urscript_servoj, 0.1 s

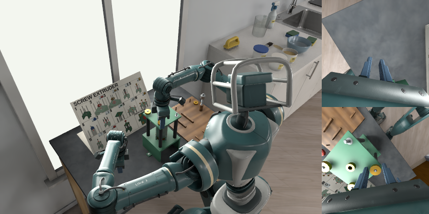R joints 103 -6 -76 88 102 -102 -144, 332 117 252, 1 0 -100, -87 48 -1, 38. L joints 115 79 -123 124 -91 80 101, 352 340 85, 1 0 -100, 84 -54 1, 22. Torso joints 355. Base. Camera -268 654 1090, 55 -49 -68, -65 -76 2
servoj([1.7937, -0.1132, -1.3344, 1.5314, 1.7838, -1.7877, -2.5134]) # right
rq_move(167) # right
servoj([2.0073, 1.3862, -2.1446, 2.1700, -1.5967, 1.3969, 1.7604]) # left
rq_move(204) # left
set_torso([0.355])
set_base([0.000, 0.000, 0.0000])

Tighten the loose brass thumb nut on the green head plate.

servoj([1.7920, -0.1127, -1.3359, 1.5330, 1.7825, -1.7861, -2.5129]) # right
rq_move(255) # right
